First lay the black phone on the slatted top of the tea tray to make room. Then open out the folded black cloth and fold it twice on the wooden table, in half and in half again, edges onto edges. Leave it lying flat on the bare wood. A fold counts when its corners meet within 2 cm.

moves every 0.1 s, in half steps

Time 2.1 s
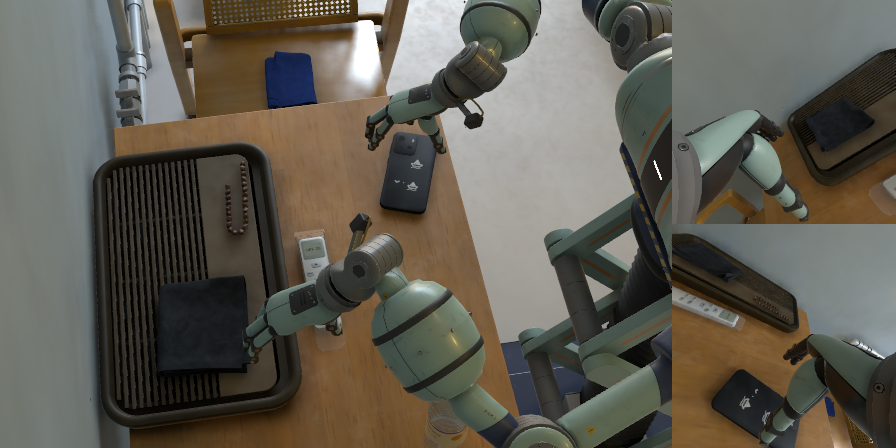C556 R529872538500600500401500514096t515488623i524605624m506606625r490540566e592824610 L484839429499600500599500516096t515512623i521394624m504394625r487393622e565823379

R514560499500508500500
R512550499500506500500
R508540499500506500500
R506524500
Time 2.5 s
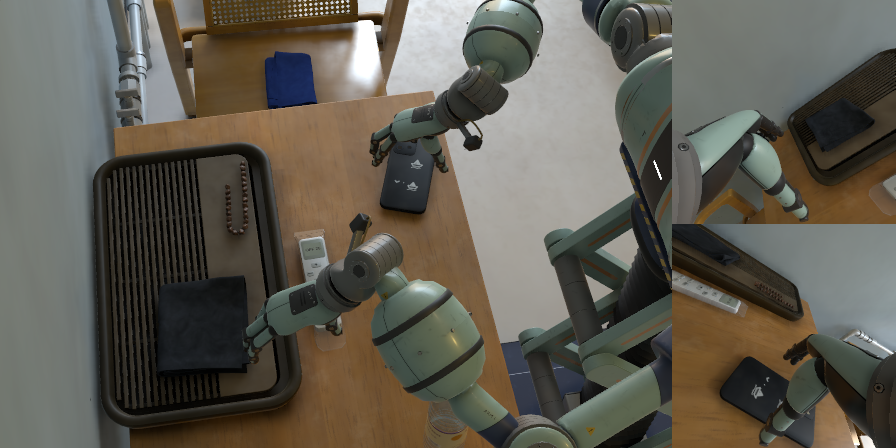C556 R531883537500600500402500519096t515488623i524605624m506606625r490540566e594831608 L484839429499600500599500516096t515512623i521394624m504394625r487393622e565823379

R504508500
hold
hold
hold
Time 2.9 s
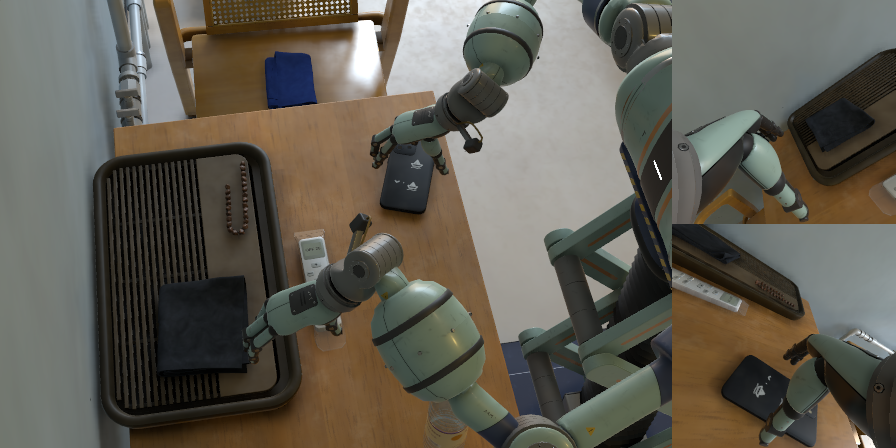C556 R531883537500600500402500519096t515488623i524605624m506606625r490540566e594832608 L484839429499600500599501516096t515512623i521394624m504394625r487393622e565823379

hold
R504498504
hold
R504498502
